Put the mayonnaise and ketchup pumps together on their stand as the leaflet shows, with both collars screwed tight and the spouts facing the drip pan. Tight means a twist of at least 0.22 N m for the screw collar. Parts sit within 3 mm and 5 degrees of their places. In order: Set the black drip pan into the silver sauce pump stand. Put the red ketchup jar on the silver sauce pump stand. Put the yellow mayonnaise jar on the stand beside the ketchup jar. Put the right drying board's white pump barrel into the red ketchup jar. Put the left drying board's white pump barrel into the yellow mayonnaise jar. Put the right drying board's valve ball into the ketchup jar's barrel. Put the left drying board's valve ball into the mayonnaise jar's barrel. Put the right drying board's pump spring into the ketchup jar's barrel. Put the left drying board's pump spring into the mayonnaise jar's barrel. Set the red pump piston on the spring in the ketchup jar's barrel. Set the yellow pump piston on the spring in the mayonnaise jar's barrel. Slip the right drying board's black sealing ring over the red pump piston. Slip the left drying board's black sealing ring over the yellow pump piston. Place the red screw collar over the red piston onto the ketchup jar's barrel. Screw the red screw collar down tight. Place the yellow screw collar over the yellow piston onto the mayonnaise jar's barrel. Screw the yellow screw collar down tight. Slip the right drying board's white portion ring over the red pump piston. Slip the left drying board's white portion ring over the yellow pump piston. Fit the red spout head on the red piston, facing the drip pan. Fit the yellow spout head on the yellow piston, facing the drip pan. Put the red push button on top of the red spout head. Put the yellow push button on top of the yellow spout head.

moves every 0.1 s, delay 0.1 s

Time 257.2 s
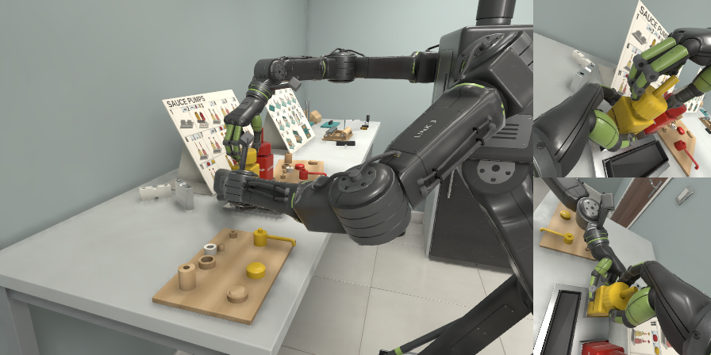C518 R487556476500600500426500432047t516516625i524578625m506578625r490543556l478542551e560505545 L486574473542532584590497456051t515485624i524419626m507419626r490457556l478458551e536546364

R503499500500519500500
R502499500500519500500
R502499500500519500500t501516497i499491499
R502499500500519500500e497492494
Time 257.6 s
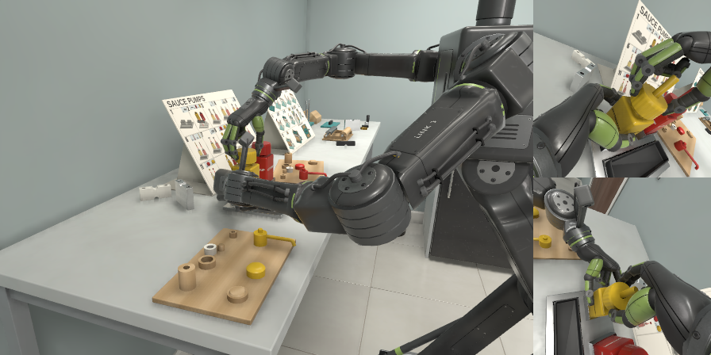C518 R487556476500600500411500455047t516516625i524578626m506578625r490543556l478542551e560502545 L486574473542532584590497456051t515485624i524419626m507419626r490457556l478458551e536546364

R502500500500519500500e496492492
R503500500500519500500
R503499500500519500500
R502500500500519500500
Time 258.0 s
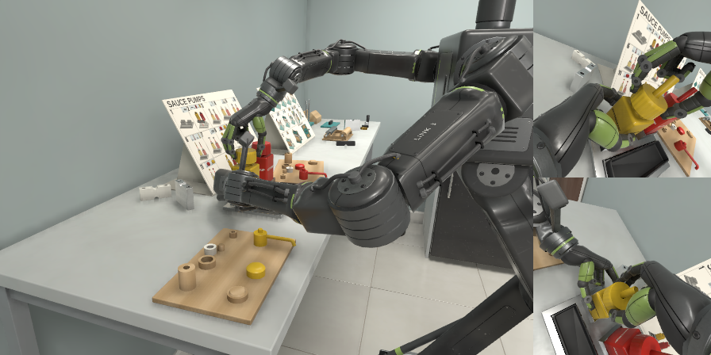C518 R488556476499600500402499482047t516517624i524578626m506578625r490543556l478542551e558499542 L487574473542533584590497456051t515485624i524419626m507419626r490457556l478458551e536547364

R502500500500519499500
R502499500500519499500
R502499500500518500500
R502500500501518500500
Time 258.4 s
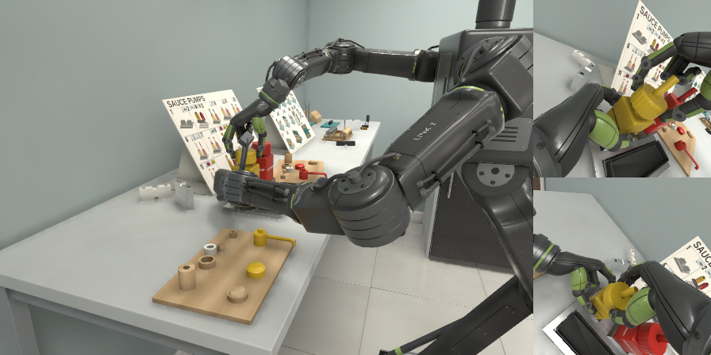C518 R488556475500600500400500506047t515517624i524578626m506578625r490543556l478542551e556498538 L486574473542533585590497456051t515485624i524420626m507419626r490457556l478458551e536547364

R502500500501519500500
R502500500500519499500e493497483
R502500500500518499500
R503500500500519500500
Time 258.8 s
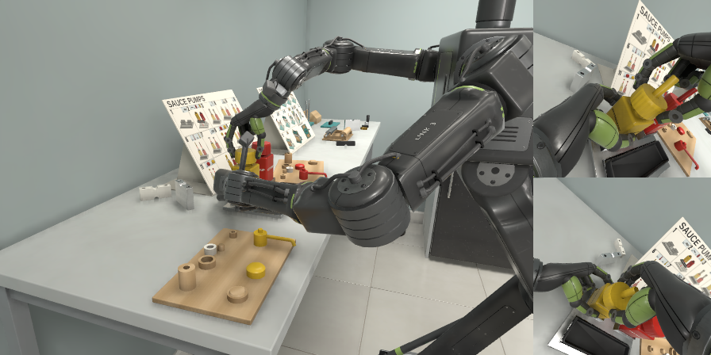C518 R488557475500600500407500537047t515517624i524578626m506578625r490543556l478542551e553497530 L486574473542533584590497456051t515485624i524419626m507419626r490457556l478458551e536547364

R503500500500519500500
R502500500500518500500
R502500500500518499500
R502499500500519499500
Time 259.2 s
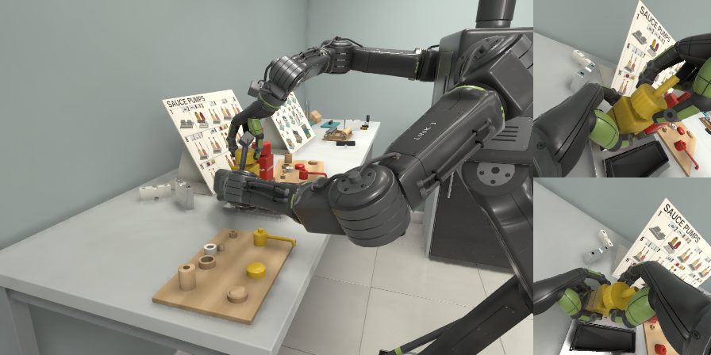C518 R488557475499600500421499561047t516517624i524578626m506578625r490543556l478542551e551498524 L486574473542532585590497456051t515485624i524420626m507419626r490457556l478458551e536547364

R502499500500519500500
R503499500500518500500
R502500500499516500500e496511485
R502500500499513500500e497511488
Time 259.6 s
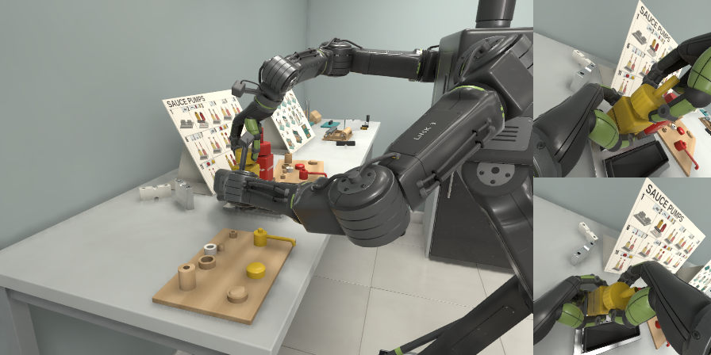C518 R488557475499600501437499578047t516517624i524579626m506578625r490543556l478542551e549499518 L487574473542532585590497456051t515486624i524420626m507419626r490457556l478458551e536547364

R502500501500510499500
R502500500500507499500
Rt499516498m500493499
R502500501500501500500
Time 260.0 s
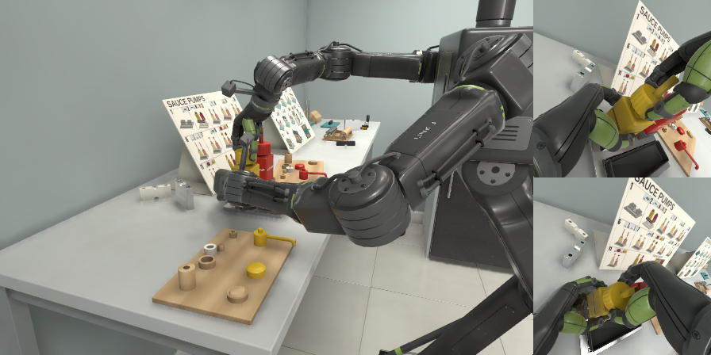C518 R488557475500600501449499586047t516517624i524579626m506578625r490543556l478542551e548502514 L487574473542532585590497456051t515486624i524420626m507419626r490457556l478458551e536546364

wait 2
R502499501t500508499i499495500m500496500
R501499501t501500500i500499500m500499500 Lt502480497m498513497
R500499501t500498500i500502500m500502500
R500499500499499500500t500496500i500504500m500504500
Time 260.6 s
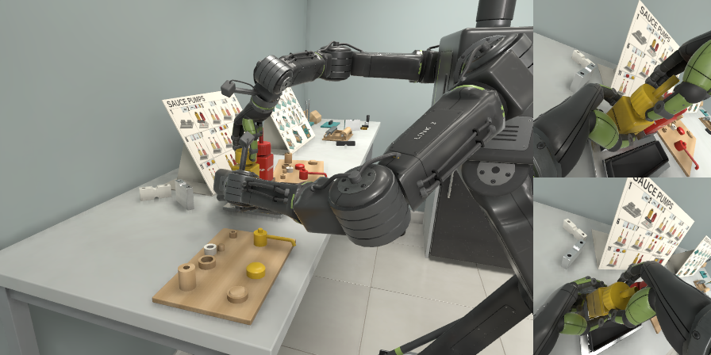C518 R488557475500600501449499586049t516515625i524579626m506579626r490543556l478542551e548502513 L486574473542532585590497456051t515486624i524420626m506419626r490457556l478458551e536546364

R501499500499495500500t499489500i500510500m500511500r500499502l500499501
R502499500500490500500t499487500i500512500m500513500r501497503l501497503
R501499501500484500500t499491500i500508500m500508500r500499505l501498505
R501498502500479501500i499502500m500502500r500499503
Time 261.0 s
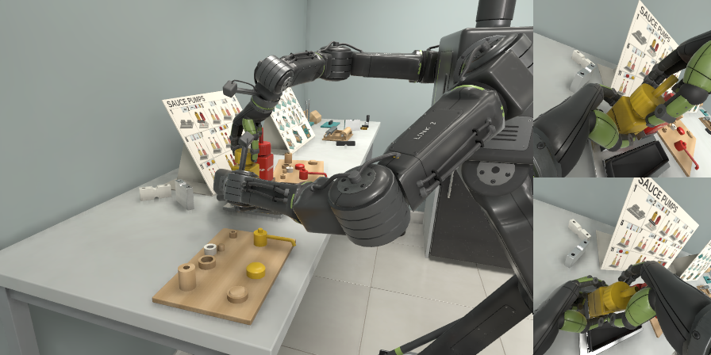C518 R488557475500600500441500580071t515504625i524590626m507591626r490541558l478540553e549502517 L486574473542532585590497456051t515486624i523419626m506419626r490457556l478458551e536547364

R501498502500473501500r500501505l500500502
R502499501500468500500r500499505l500500502e508496529
R501499500500466500500r500499505e509497528
R501498500499466500500l500500502e510500528
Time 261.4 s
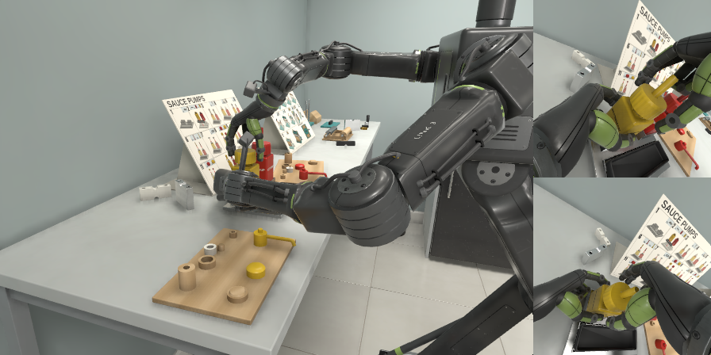C518 R488557475500600501416500554073t515503625i523591626m507591626r490541563l479539556e551501526 L486574473542533585590497456051t515486624i523419626m506419626r490457556l478458551e536546364

R502499500499466500500l500500502e511503528
R502498501499466500500e511503526
R501499501500467500500l501500502e510504521
R501499500500467500500e509507518
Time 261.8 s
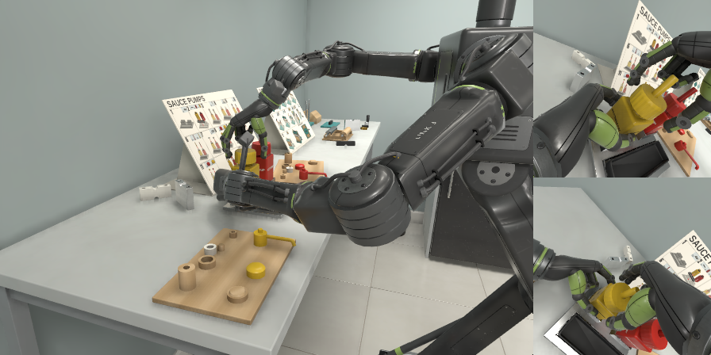C518 R487557475500600500400500500073t515503625i523591626m507591626r490540566l478539559e557501539 L486574473542533584590497456051t515486624i523420626m506420626r490457556l478458551e536547364

R502499500499466500500e508507515
R501498501499466500500
R501500502500466500500
R501498501500466501500
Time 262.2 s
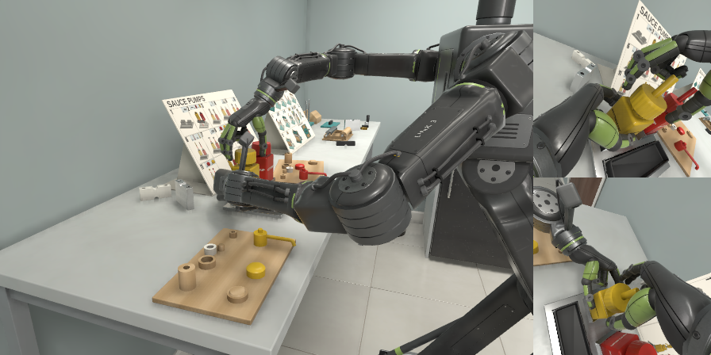C518 R487557475500600500412500452073t515503625i523591626m507591626r490540566l479539560e559504544 L486574473542532585590497456051t515486624i523420626m505420626r490457556l478458551e536546364

R501499501499466501500
R501500501499466500500
R502499500500465500500 Lt501480497i500511498m500512497
R502499499500465500500
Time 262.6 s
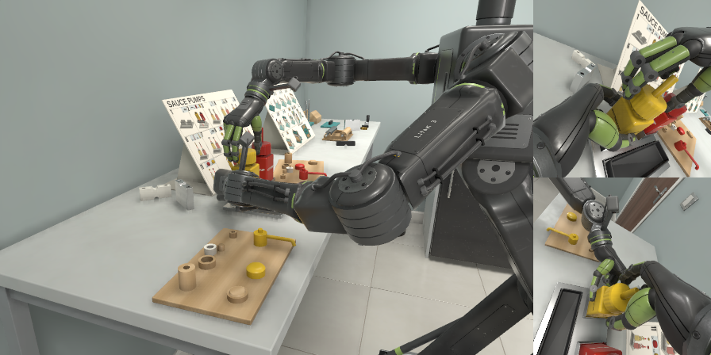C518 R487557475500600499446500416073t515503625i523591626m507591626r490540566l479539560e558510541 L486574473542533585590497456051t515486624i523420626m505420626r490457556l478458551e536546364

R502499500500466500500
R502499500500466501500
R502498500500470501500
R502499500500476500500t500503500i500497500m500497500
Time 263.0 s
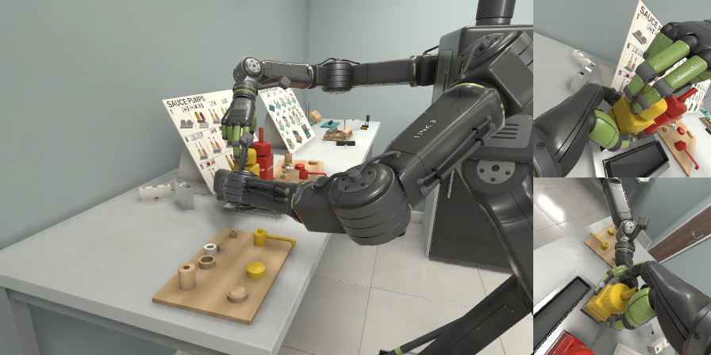C518 R487556475500600499494499400073t515503625i523591626m507591626r490540566l479539560e553513530 L486574473542533584590497456051t515486624i524420625m506420626r490457556l478458551e536546364

R502499500501482500500
R502499501501487501500m500495500
R501498502501493501500t500503500i500497500m500495500
R500498502
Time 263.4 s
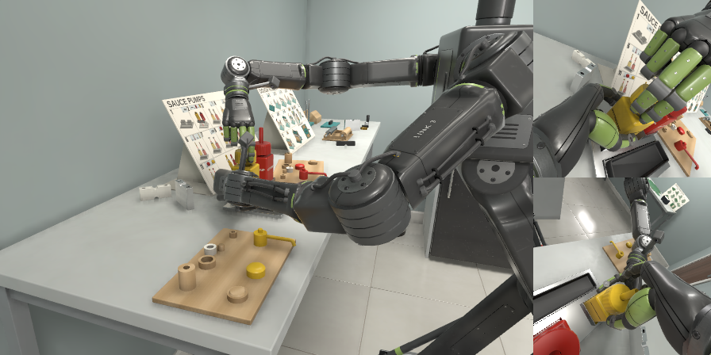C518 R487557475500600500518500402067t515505625i523588626m506587626r490540566l479539560e550511521 L486574473543533584590497456051t515486624i524420625m506420626r490457556l478458551e536546364

R501499501500500500500i500497500
Rt500503500i500497500
hold
Rt500508500i500493500m500493500
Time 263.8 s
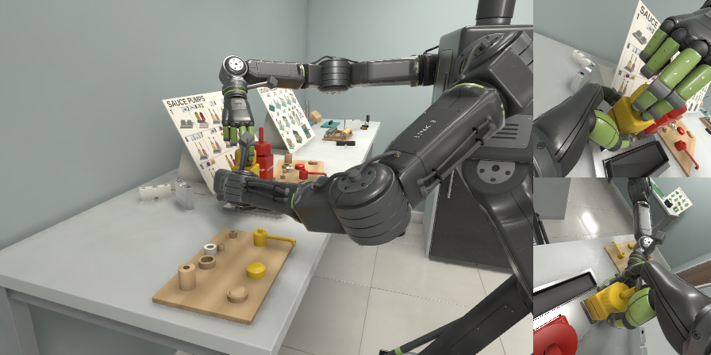C518 R487557475500600500519500402061t515508625i523584626m506584626r490540566l479539560e550511521 L486574473542533584590497456051t515486624i524420625m506420626r490457556l478458551e536546364

Rt500510500i500490500m500488500
Rt500510500i500489500m500487500
Rt500501500i500498500m500494500
Rt501504499i500498499m500498499r500500499l500500499
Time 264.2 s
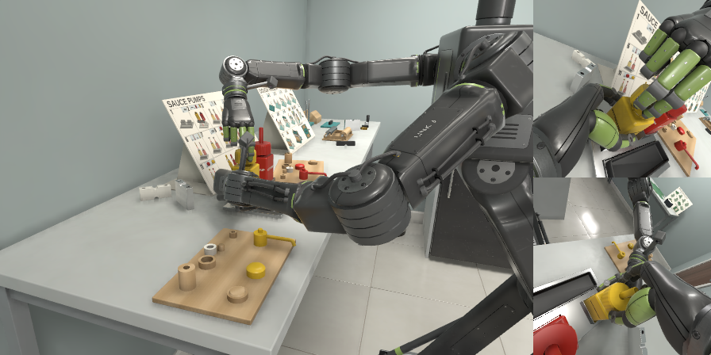C518 R487557475500600500519500402048t515513625i524577626m506576627r490540566l479539560e550511521 L486574473542532585590496456051t515486624i524420625m506420626r490457556l478458551e536546364

Rt501512498i500495499m500496498r500500497l500500498 Lt500479497i499510499
R502499502t501517497i499492498m500494497l500500497
Rm500493498r500500497
Rt501517497i499490498m500490497r500500497l501500497
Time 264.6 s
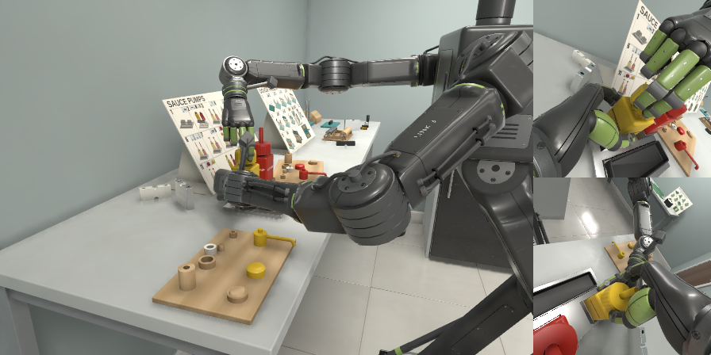C518 R487557475500600500519500402046t515515624i524577625m507576625r490540563l479539557e550511521 L486574473543532584590496456051t515486625i523420625m506420626r490457556l478458551e536546364

Rr500500497
Rr500500497l501501498
Rr500500497l500500498
R502498501500502500500
R502498501500505500500i499490499r500501497l500500498
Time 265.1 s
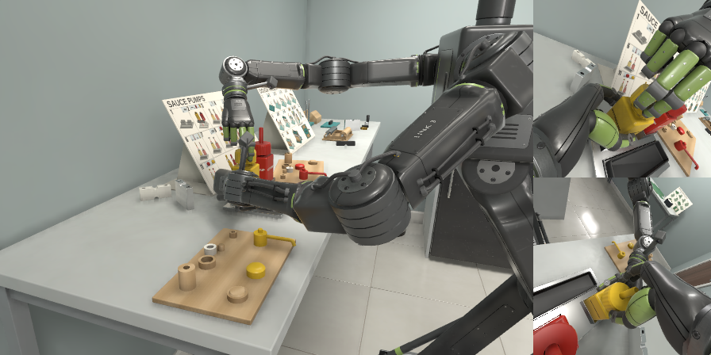C518 R487557475500600500518500402046t515515624i524577625m507576625r490540559l479540554e550511521 L486574473543532584590496456051t515486625i523420625m506420626r490457556l478458551e536546364

R503498501500509500500
R503498502500512500500e505499518
R502498502500515500500t503517498r500501499l500501499e506500519
R502498501500518500500e508502520
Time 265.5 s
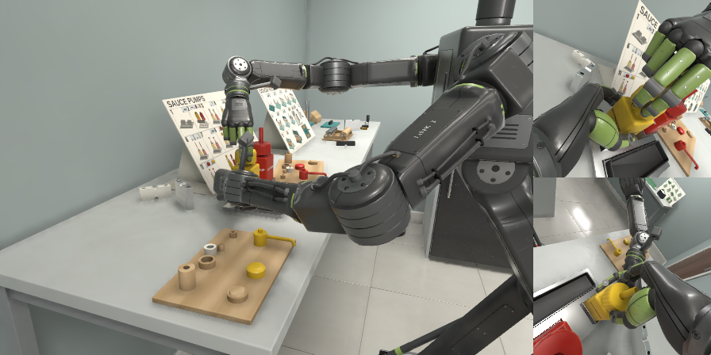C518 R487557475500600500504500400046t514515624i524576626m507576625r490541557l479540552e552512528 L486574473543532584590496456051t515486625i523420625m506420626r490457556l478458551e536547364

R502499501500519501500e507501520
R501499501500519501500r499501499l500501499
R502499501500519500500
R503499501499519500500
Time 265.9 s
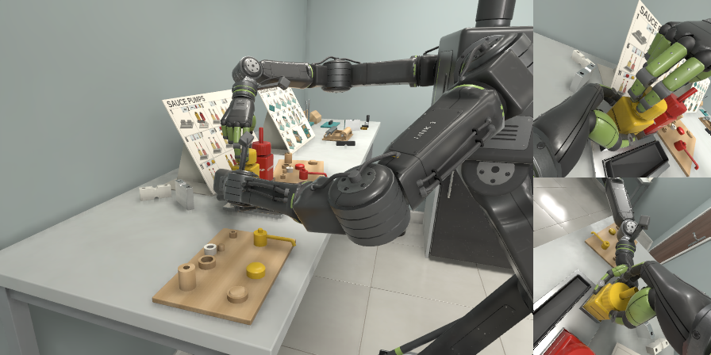C518 R487557475500600500477500403046t515515624i524576626m507576625r490542556l478541551e555512537 L486574473543532584590496456051t515486625i523420625m506420626r490457556l478458551e536546364

R502499501499519500500
R502499501500519500500
R502499501500519500500
R502499501500519500500e505490509
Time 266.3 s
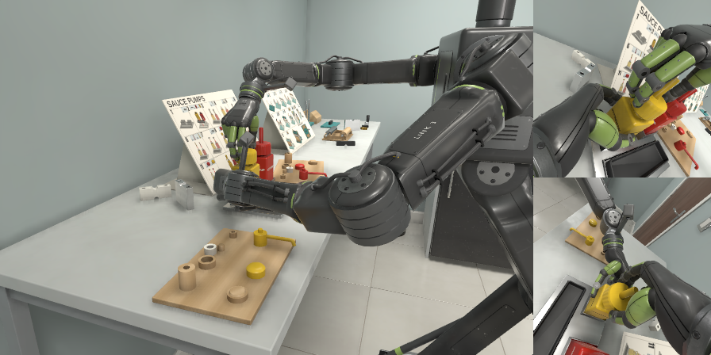C518 R487557475500600500451500413046t515515624i524576626m507576625r490542556l478541551e558510542 L487574473543532584590497456051t515486625i523420625m506420626r490457556l478458551e536546364

R502499501500518500500
R502499501500518500500
R502499501500519500500
R503499501500519500500
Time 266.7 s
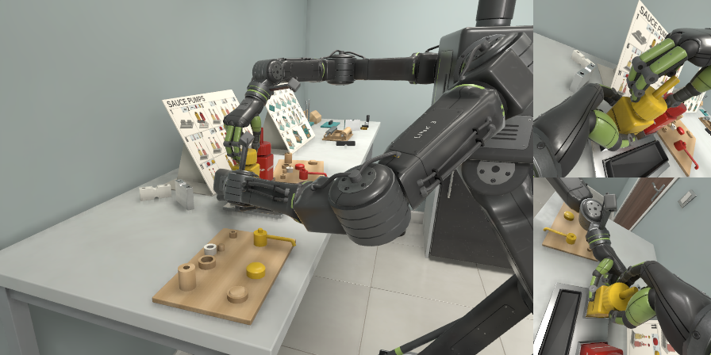C518 R487557475500600499429499430046t515515624i524576626m507576625r490542556l478541551e560506545 L487574473543532584590497456051t515486625i524420625m506420626r490457556l478458551e536546364

R502499501501519500500t504517497m499491498r500501500
R502499501501519500500
R502499500500519500500e498490496
R502499500500519500500
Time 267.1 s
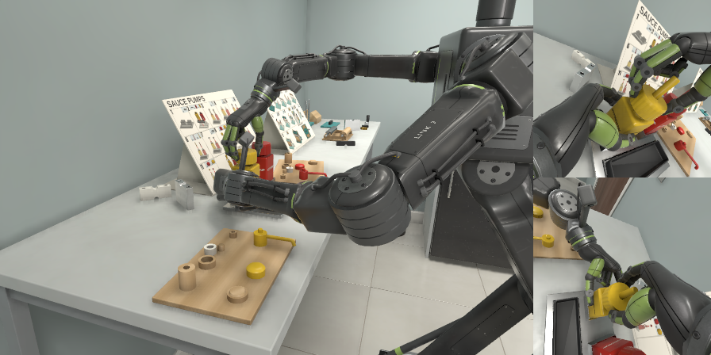C518 R487557475500600499412499452046t516515624i524577626m506576625r490543556l478541551e560502544 L487574473543532584590497456051t515486625i524420625m506420626r490457556l478458551e536546364

R502499500501519500500
R502499500501519500500
R503499500500519500500
R503499500500519500500t501517497
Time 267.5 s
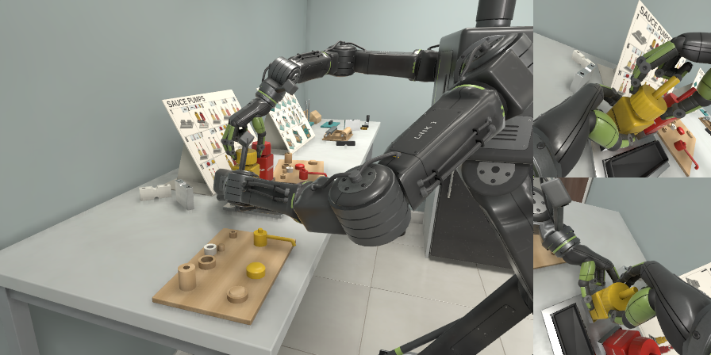C518 R487557475499600500403499475046t516515624i524577626m506576625r490543556l478541551e558500542 L487574473543532584590497456051t515486625i524420625m506420626r490457556l478458551e536546364

R503499500501518499500
R502499499501518499500e493495486
R502499500500519500500e493495485
R502499500500519500500
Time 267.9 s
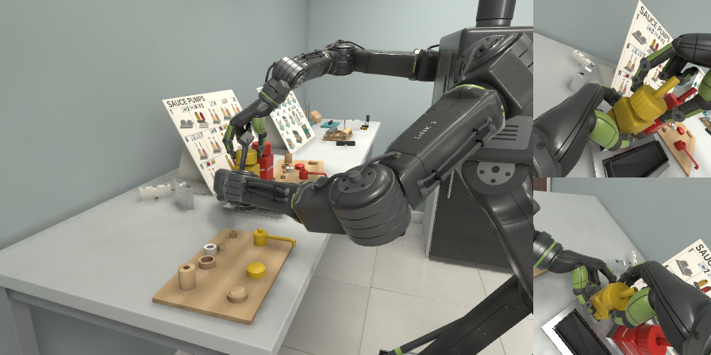C518 R487557475499600500400499506046t515515624i524577626m506576625r490543556l478541551e556498537 L486574473543533584590497456051t515486625i524420625m506420626r490457556l478458551e536546364

R503499500501519499500
R503499499501519499500
R502499499500519499500
R502500499500519499500
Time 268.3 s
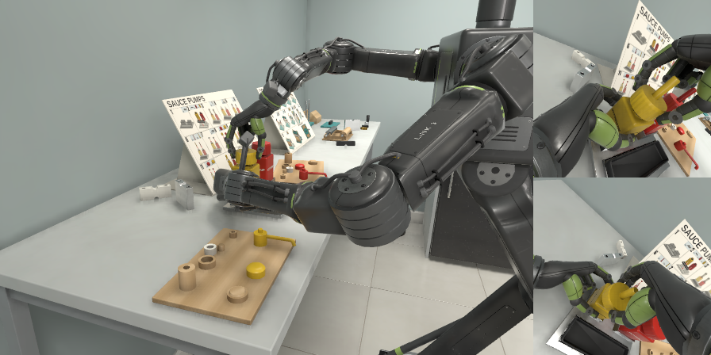C518 R488557475499600500405499530046t515515624i524577626m506576625r490543556l478541551e554498532 L487574473542532584590497456051t515486625i524420625m506420626r490457556l478458551e536547364

R503500499500519499500
R503500499500519500500
R503500499500518499500e494500481
R502500499500518499500
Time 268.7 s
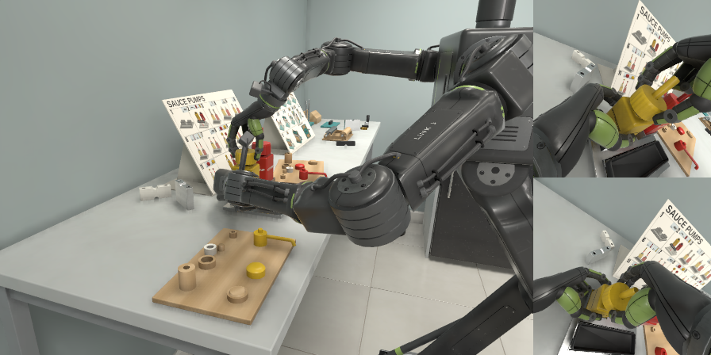C518 R488557475499600500419499558046t515515624i524577626m506576625r490543556l478541551e551499524 L486574473542532585590497456051t515486625i524420625m506420625r490457556l478458551e536546364

R502500499500519499500
R502500499500518499500e495511481
R502500499500516499500e496514483
R502500499500514499500
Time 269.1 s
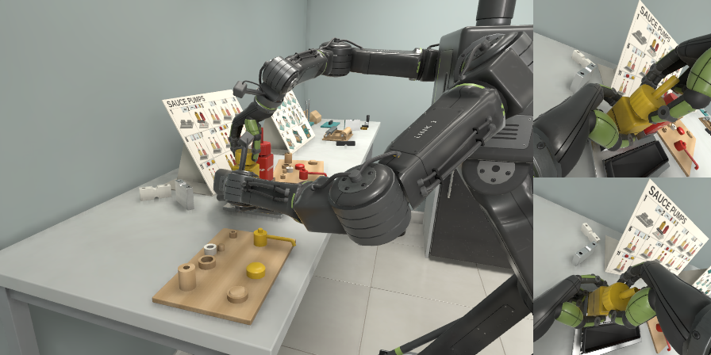C518 R488557475499600500437499578046t515515624i524577626m506576625r490543556l478541551e549501517 L486574473543532585590497456051t515486625i523420625m506420626r490457556l478458551e536546364

R503500499500510499500
R503500499500507500500
hold
R502500499
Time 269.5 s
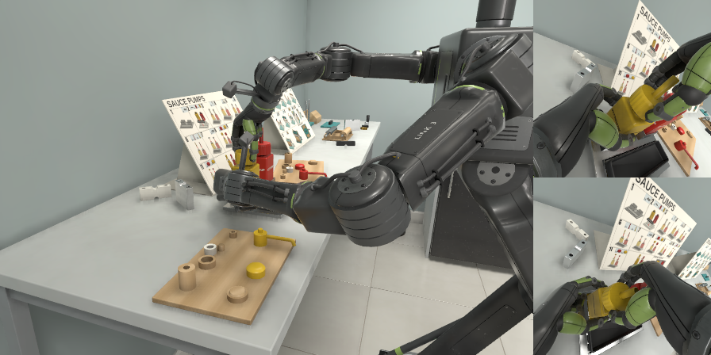C518 R488557475499600501449499586046t515515624i524577626m506576625r490543556l478541551e548503514 L486574473542532584590497456051t515486625i523420625m506420625r490457556l478458551e536546364

Rt501516497i498489498m501491498
hold
Rt501512499i499492499m500493499
R502499500t500504500i500497500m500498500
Rt500499500i500502500m499501500
R501499500t500497500i500504500m500503500
R500498500t500495500i500506500m500506500
R500498500499496500500t500486500i500514500m500515500r500498504l501498503
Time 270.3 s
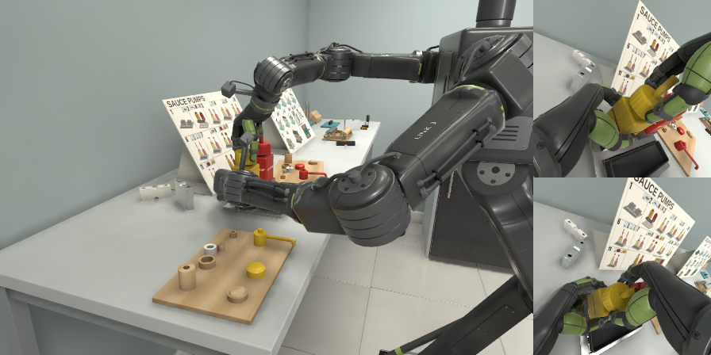C518 R488557475500600501448499586051t515513624i524580626m506578626r490543556l478541551e548503513 L486574473542532585590497456051t515486625i523420625m506420626r490457556l478458551e536546364

R501498501500490500500t500490500i500511500m500514499r500499504l501498505
R502499502500484500500i500506500m500508500r500498507l500499504
R502499501500479500500t500499500m500501500l500499502
R501499501500473500500m500499500r500499505l500500502
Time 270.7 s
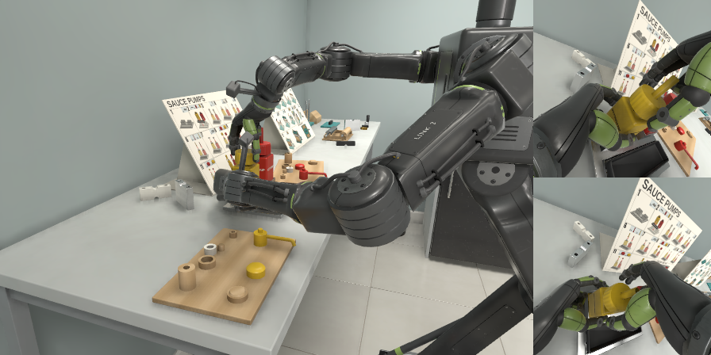C518 R487557475500600500434500575074t515502624i524591626m506592625r490541562l478540555e549502520 L486574473543532584590496456051t515486625i523420625m506420626r490457556l478458551e536546364

R501499501500469500500r500500502
R502499501499466500500r500500502e509498530
R502498501499466500500l500500502e510497528
R501498501500466500500e511499527
